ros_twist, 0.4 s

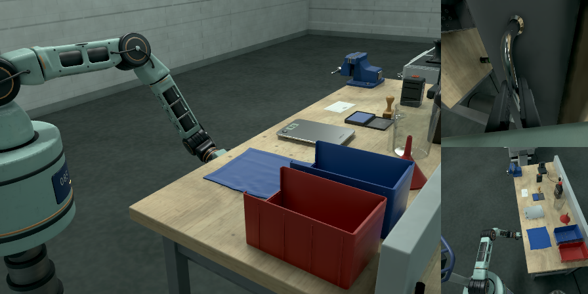R 689 68 41, 57 -73 -38, 27 -27 92, 11. Camera 529 -1110 701, 8 91 -41, 99 -10 -4

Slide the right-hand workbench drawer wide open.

twist: {linear: {x: -0.102, y: 0.098, z: -0.001}, angular: {x: 0.00, y: 0.00, z: 0.00}}
gripper: {position: 0.000}
